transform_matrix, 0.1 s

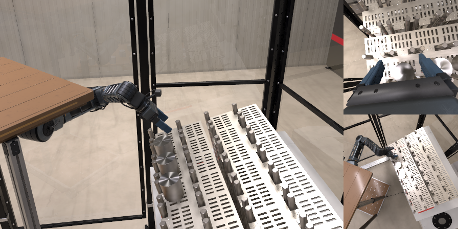R 712 -324 1243, 51 -48 -71, -68 -73 1, 94. Camera -333 -1180 2007, 69 55 -47, 62 -79 -1
matrix: 0.526 -0.683 0.506 0.712 -0.483 -0.730 -0.483 -0.324 0.700 0.010 -0.714 1.243; gripper: 0.094

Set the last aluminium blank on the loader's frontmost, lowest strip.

done
